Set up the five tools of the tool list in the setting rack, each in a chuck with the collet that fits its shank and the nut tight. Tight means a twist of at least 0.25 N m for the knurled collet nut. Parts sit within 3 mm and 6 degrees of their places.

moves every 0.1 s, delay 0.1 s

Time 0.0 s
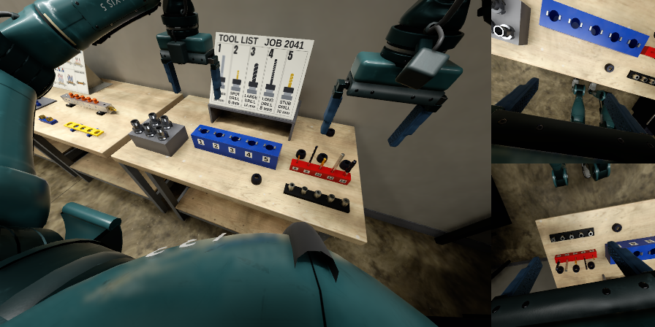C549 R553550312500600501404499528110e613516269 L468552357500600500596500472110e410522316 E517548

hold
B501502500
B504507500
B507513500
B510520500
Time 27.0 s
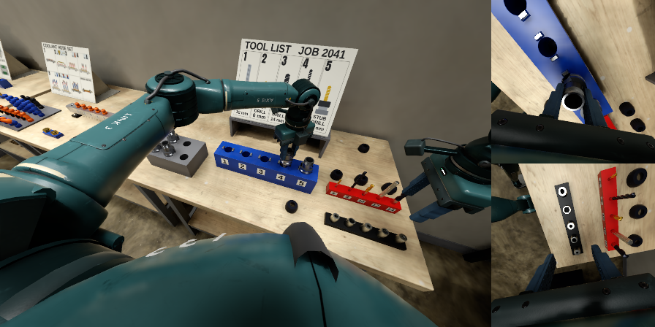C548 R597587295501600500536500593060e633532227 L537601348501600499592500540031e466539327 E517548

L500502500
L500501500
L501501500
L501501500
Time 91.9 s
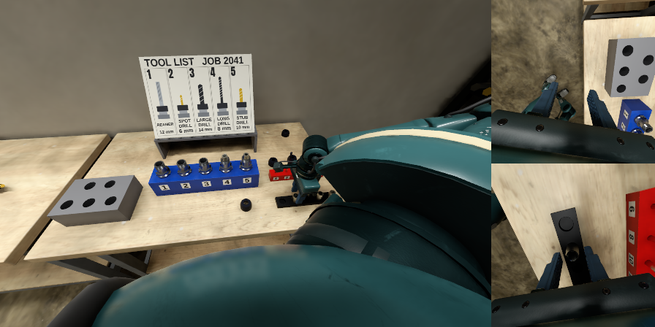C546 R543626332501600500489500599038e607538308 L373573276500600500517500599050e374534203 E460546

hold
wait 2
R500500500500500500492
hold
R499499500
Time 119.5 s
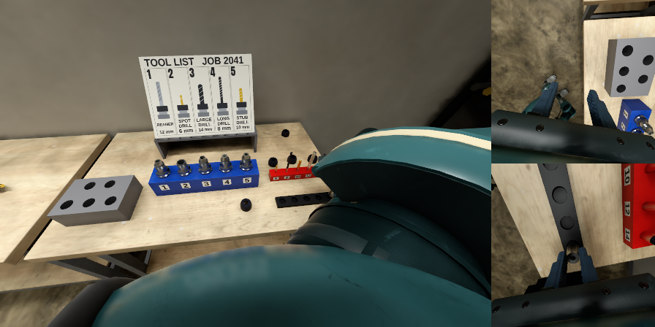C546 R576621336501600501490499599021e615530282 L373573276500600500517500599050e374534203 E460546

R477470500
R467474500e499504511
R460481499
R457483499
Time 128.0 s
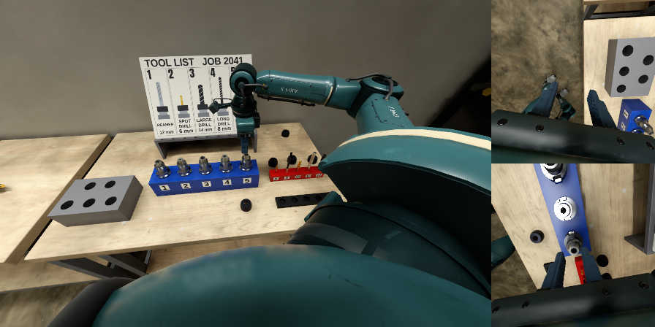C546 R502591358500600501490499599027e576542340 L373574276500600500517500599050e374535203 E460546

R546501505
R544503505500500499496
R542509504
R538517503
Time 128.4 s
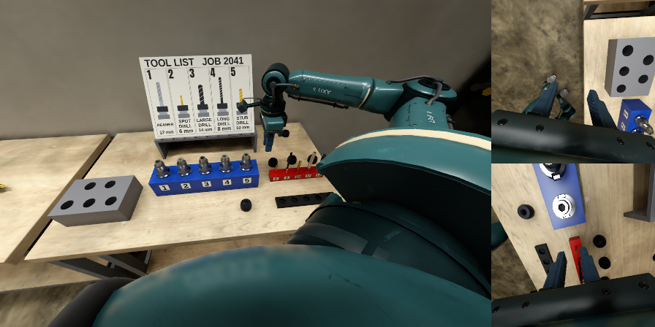C546 R521593360500600501490499599023e591540329 L373574276500600500517500599050e374535203 E460546

R525529502
R512537501
R505540500
R502537499500500500500
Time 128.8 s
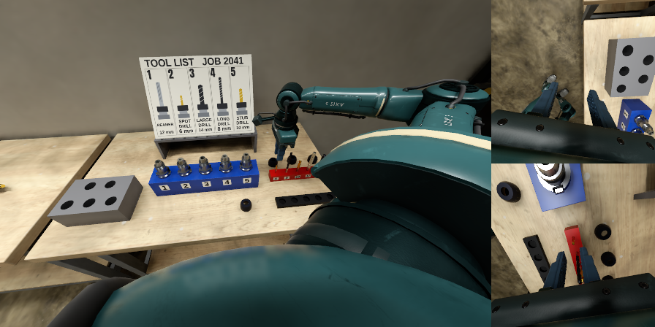C546 R529608361501600501490500599023e595540325 L373574276500600500517500599050e374535203 E460546

R500531499
R500525500
R500518501
R500511501
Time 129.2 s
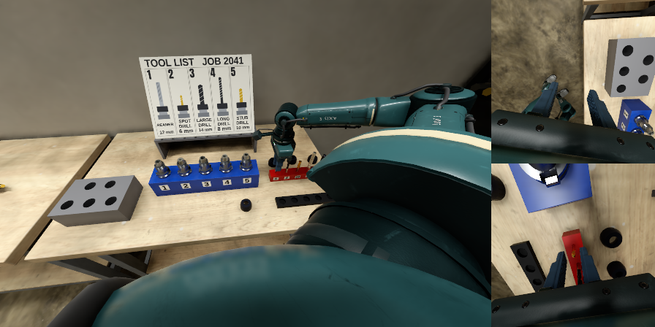C546 R529619361501600500489500599023e593542327 L373574276500600500517500599050e374535203 E460546

R500505501
hold
hold
R500500500500500500476
hold
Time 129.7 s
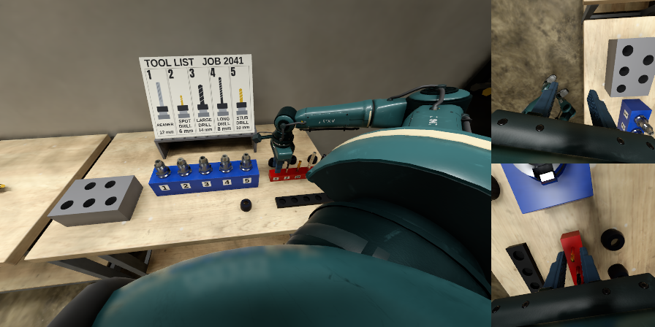C546 R529620361501600501489500599023e593542327 L373574276500600500517500599050e374535203 E460546

hold
hold
hold
hold
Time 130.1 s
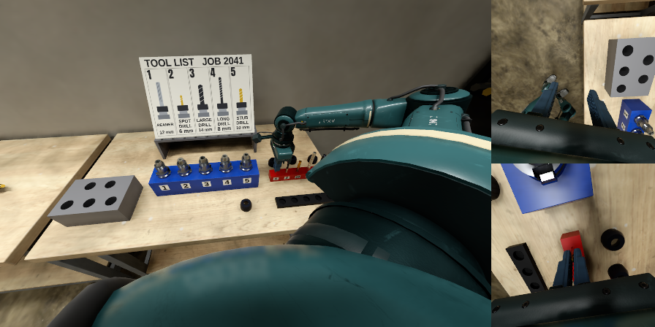C546 R529620361501600501489500599004e593542327 L373574276500600500517500599050e374535203 E460546

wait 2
R500496500
R500492500
R500487500
R500482499
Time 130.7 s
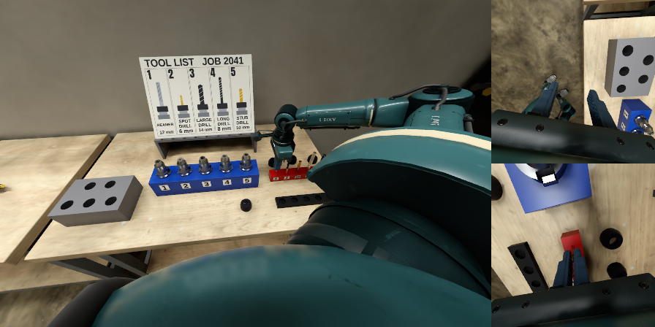C546 R529617361501600501490499599004e593542327 L373574276500600500517500599050e374535203 E460546

R499475500
R499470500
R500465501
R500460501
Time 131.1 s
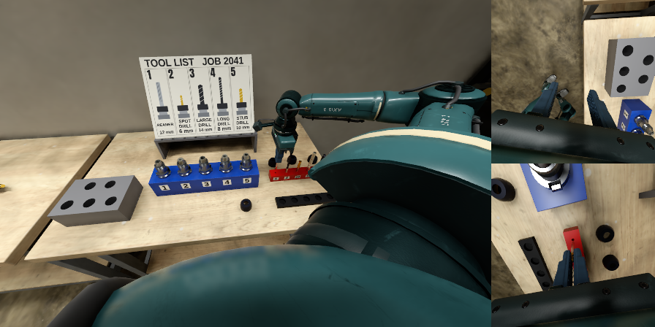C546 R528604361501600501489499599004e595540325 L373574276500600500517500599050e374535203 E460546

R498456501
R493456501
R484459499
R474466496
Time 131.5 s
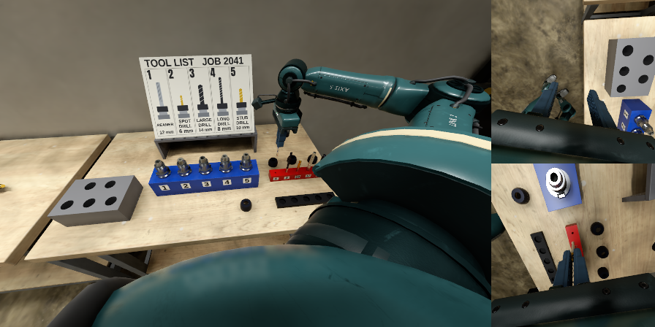C546 R526588361501600501489499599004e594539326 L373574276500600500517500599050e374535203 E460546

R464477495e473498523
R458488495 Le500500500
R456496496e465500524
R456499496 Le500503500
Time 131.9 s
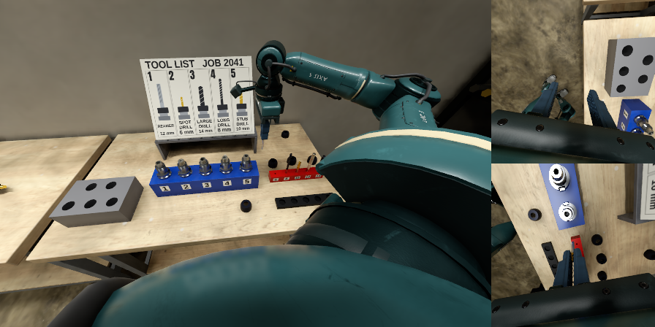C546 R510580357501600500490500599004e581541336 L375575274500600500517500599050e375535201 E460546

R455499496e463497519
R455501494 Le500503501
R454499495e460496515
R455502495
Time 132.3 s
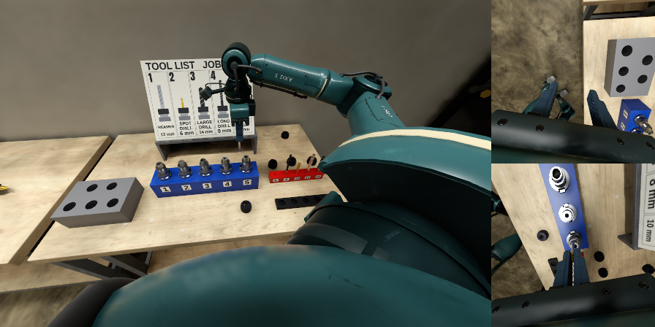C546 R491581355501600500490500599004e563542343 L375576274500600500517500599050e375537201 E460546

R454499496
R454501495
R454500495
R454500495
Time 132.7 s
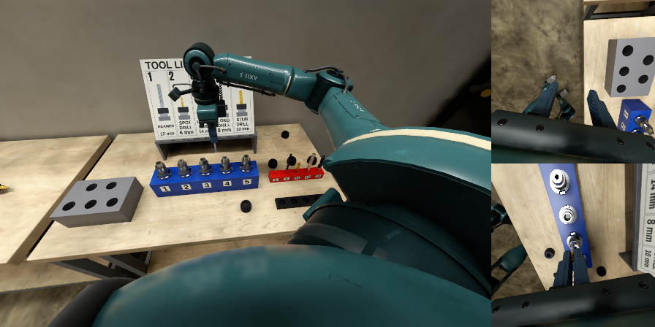C546 R470581353501600500490500599004e544541347 L375575274500600500517500599050e375536201 E460546

R456500495
R458500495
R463500495
R469500496
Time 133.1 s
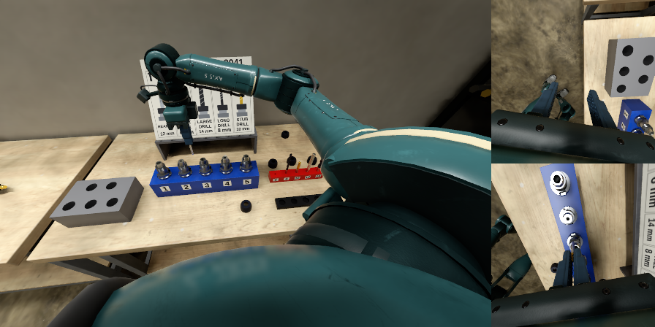C546 R452581351501600500490500599004e526541345 L375575274500600500517500599050e375536201 E460546

R477503497
R484507497
R492509499
R497508500
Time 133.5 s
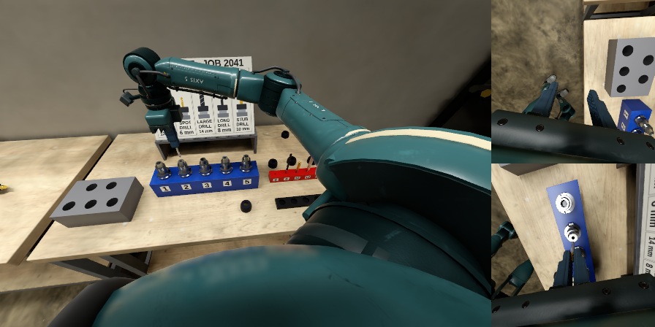C546 R445583350501600500489500599004e520541344 L375575274500600500517500599050e375536201 E460546

R500505500
hold
hold
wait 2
R500502501
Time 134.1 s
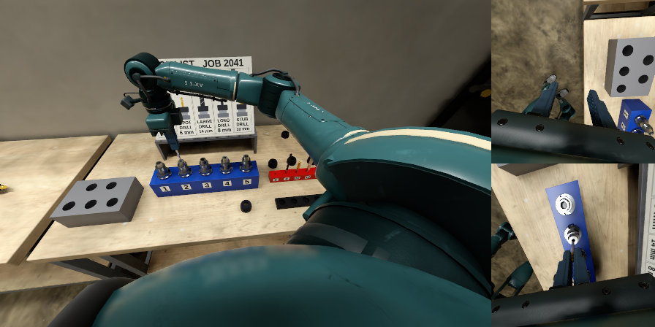C546 R445584350501600501490499599004e519542344 L375575274500600500517500599050e375536201 E460546

R500504501
R500505501
R500505500
R500505500
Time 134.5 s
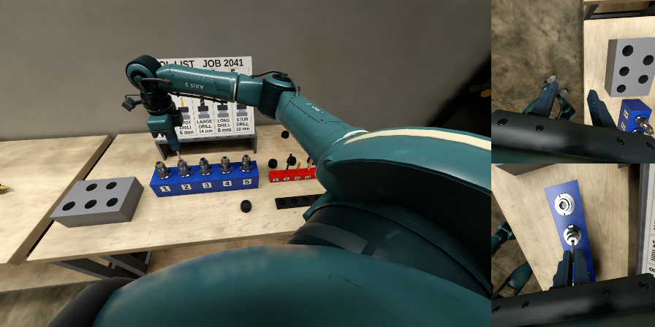C546 R445586350501600501489500599004e519542344 L375575274500600500517500599050e375536201 E460546

R500505500
R499505500
R499505500
R499505500
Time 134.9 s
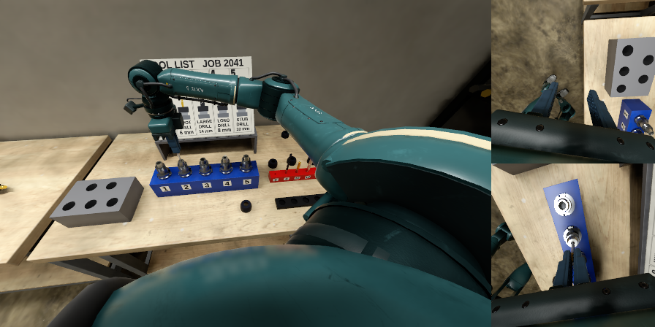C546 R445589350501600501490500599004e519544344 L375575274500600500517500599050e375536201 E460546

R500506500
R500506500
R500506500
R500505500
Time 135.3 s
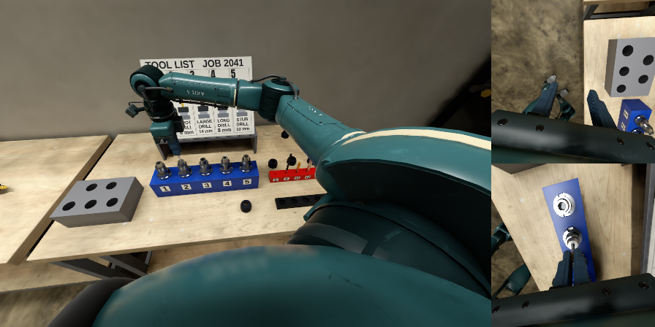C546 R445591350501600501490500599004e519545344 L375575274500600500517500599050e375536201 E460546

R500506500
R500506500
R500506500
R500505500
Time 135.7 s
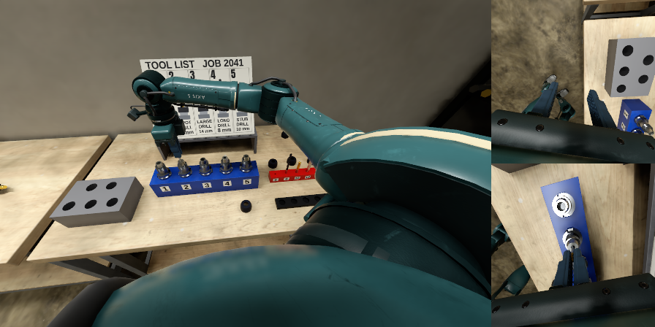C546 R445594350501600501490500599004e519546344 L375575274500600500517500599050e375536201 E460546

R500505500
R500505500
R500505500
R500505500
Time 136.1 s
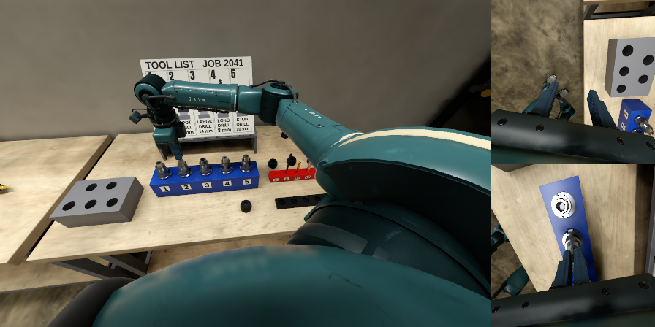C546 R445596350501600501490500599004e519547344 L375575274500600500517500599050e375536201 E460546

R500505500
R500504500
R500500500
hold
